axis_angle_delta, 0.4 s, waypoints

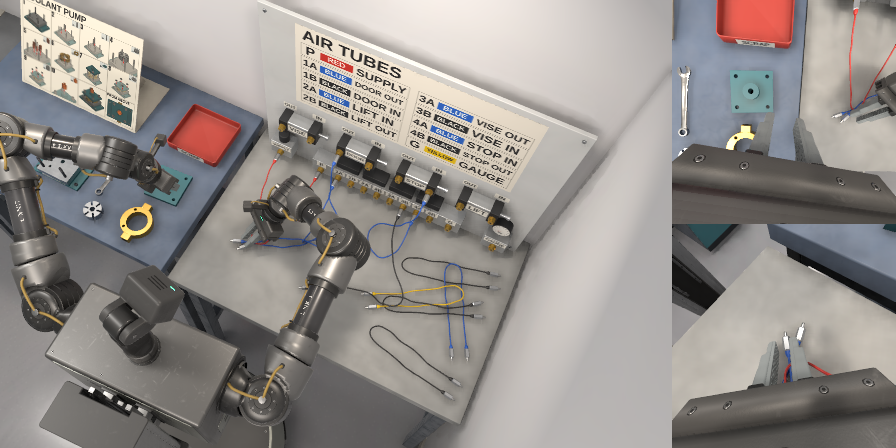R 492 19 46, -47 42 -78, 68 74 0, 16. L 495 239 201, 34 -7 -94, -20 -98 0, 28. Base. Camera -132 -440 1692, 42 14 -90, 40 -92 5

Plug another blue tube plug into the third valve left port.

right position: -2.5 2.5 -2.4; rotation: 0.07 -0.08 -0.99 0.4
left position: 0.0 0.0 0.0
base: 0.0 0.0 0.0
